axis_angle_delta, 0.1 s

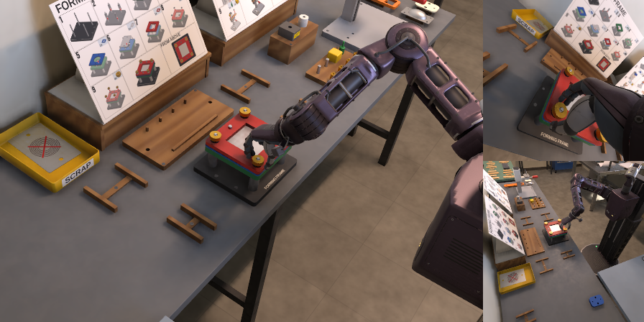R 531 -34 114, 0 0 -100, 98 -18 0, 39, tips 12 14 105, 20 64 106, 5 65 105, -8 34 54, -18 33 48. Base. Camera 83 892 1080, 34 -64 -69, -82 -56 11

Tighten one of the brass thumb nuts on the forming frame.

position: 0.4 -0.4 1.7; rotation: 0.11 0.13 0.99 0.5; gripper: 3.8; thumb: 0.0 0.0 0.0; index: 0.0 0.0 0.0; middle: 0.0 -0.1 0.0; ring: 0.0 0.0 0.1; little: 0.0 -0.1 0.2
base: 0.0 0.0 0.0
